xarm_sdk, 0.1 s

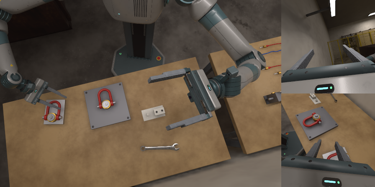R 584 -356 986, 20 61 -76, 95 -31 0, 60. L 605 164 1504, 40 -85 35, -89 -45 -8, 128. Camera 694 118 1976, -22 -3 -98, -13 99 0
right.set_servo_cartesian([583.9, -355.9, 985.7, 179.7, -40.2, 72.3])
right.set_gripper_position(398)
left.set_servo_cartesian([605.2, 163.6, 1504.3, -13.0, -69.1, 129.1])
left.set_gripper_position(850)

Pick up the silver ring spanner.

right.set_servo_cartesian([583.9, -355.7, 985.8, 179.7, -40.2, 72.3])
left.set_servo_cartesian([641.0, 152.1, 1397.2, -68.9, -85.9, 185.9])
